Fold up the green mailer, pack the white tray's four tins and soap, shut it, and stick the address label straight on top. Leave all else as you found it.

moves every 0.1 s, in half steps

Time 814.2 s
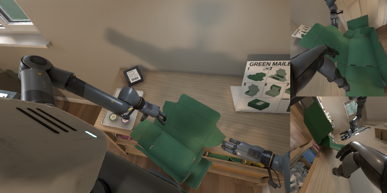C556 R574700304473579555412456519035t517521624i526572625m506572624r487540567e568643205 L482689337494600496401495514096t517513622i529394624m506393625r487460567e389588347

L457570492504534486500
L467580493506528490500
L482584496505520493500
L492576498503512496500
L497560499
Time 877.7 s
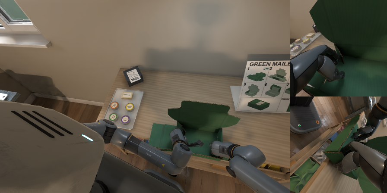C556 R567714305533587537407524527004t519540622i525560622m506559623r486543557e592609218 L525714322535592518547499412034t517479623i526429625m506428625r487460567e433657314

L535510515514468501500i500499499e571502464
L532512517514468501500e570496466
L521508514514470501500e561492469
L487490493507482501500i500499500e509506475
L457470475e454524477
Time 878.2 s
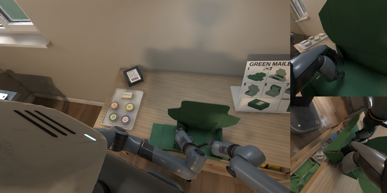C556 R567714305533587537407524527004t519540622i525560622m506559623r486543557e592609218 L527713323528589535566509426034t517479623i526428624m506428625r487460567e447657306

L446452479497504499500i500499500e428530480
L450440491496512500500e423524485
L462436500493520499500e430514497
L475442504491522500500
L488464507494516501500
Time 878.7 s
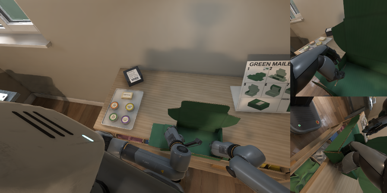C556 R567714305533587537407524527004t519540622i525560622m506559623r486543557e592609218 L516698320533591526556503417034t517479623i526428624m506428625r487460567e428662304

hold
L502500504
hold
hold
L490502494499514503500e476502497
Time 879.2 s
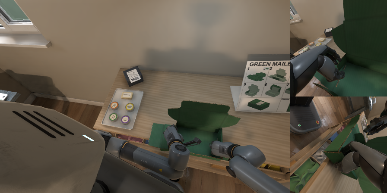C556 R567714305533587537407524527004t519540622i525560622m506559623r486543557e592609218 L516697320533591525553503415034t517479623i526428624m506428625r487460567e427662305

L479504486498528505500e452502496
L473504483499534507500e445496507
L472502481501534506500
L473502480501534506500
L472504479499534507500
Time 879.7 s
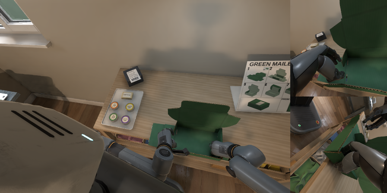C556 R567714305533587537407524527004t519540622i525560622m506559623r486543557e592609218 L508698314533593514524506403034t517479623i526428624m506428625r487460567e413661307

L468504479498534508500
L464504476498534508500e451476531
L462500475499534510500e452472533
L461502478499532510500e453470528
L473526483499524507500e466478516
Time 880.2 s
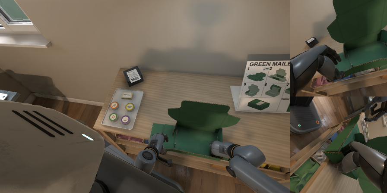C556 R567714305533587537407524527004t519540622i525560622m506559623r486543557e592609218 L497699306528596503492506400034t517479623i526428624m506428625r487460567e400654315

L486550492498518505500e481488508
L496552518499512503500e487488514
L502538546502508499500e489482522
L514522563505508497500e496478530
L527510567506510494500e506480531
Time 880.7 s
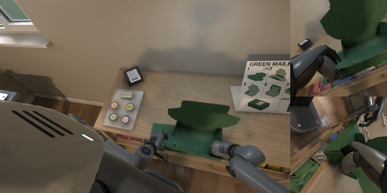C556 R567714305533587537407524527004t518540622i525560622m506559623r486543557e592609218 L497709315529596503482509402035t517479623i526428624m506428625r487460567e397649320

L544504560508510493500e520488528
R504516498 L559504545508512493500t500499501
L566506526503516496500
L567508509496520497500t501497501
L561508499489524497500
